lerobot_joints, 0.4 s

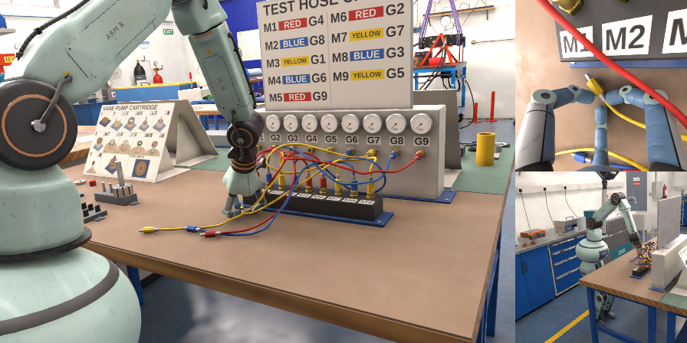R joints 6 41 111 68 24 53, 493 34 806, 22 34 -91, -50 -77 -41, 17, tips 0 -19 132, 14 8 132, -12 7 132. Torso joints 280. Base. Camera -315 -592 1179, 80 55 -25, 55 -83 -9
{"j1.pos": 6.2, "j2.pos": 40.9, "j3.pos": 110.7, "j4.pos": 68.0, "j5.pos": 23.8, "j6.pos": 53.0, "grip.pos": 12, "thumb_x.pos": 0.0, "thumb_y.pos": -19.0, "thumb_z.pos": 132.1, "index_x.pos": 14.3, "index_y.pos": 8.0, "index_z.pos": 132.4, "middle_x.pos": -12.4, "middle_y.pos": 7.2, "middle_z.pos": 131.7, "t1.pos": 279.9, "forward.pos": 0.0, "left.pos": 0.0, "turn_left.pos": 0.0}

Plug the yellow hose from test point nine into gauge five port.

{"j1.pos": 7.1, "j2.pos": 37.2, "j3.pos": 112.1, "j4.pos": 63.0, "j5.pos": 25.2, "j6.pos": 57.8, "grip.pos": 13, "thumb_x.pos": 0.0, "thumb_y.pos": -18.6, "thumb_z.pos": 132.3, "index_x.pos": 15.7, "index_y.pos": 9.7, "index_z.pos": 132.3, "middle_x.pos": -16.4, "middle_y.pos": 9.2, "middle_z.pos": 132.7, "t1.pos": 280.0, "forward.pos": 0.0, "left.pos": 0.0, "turn_left.pos": 0.0}
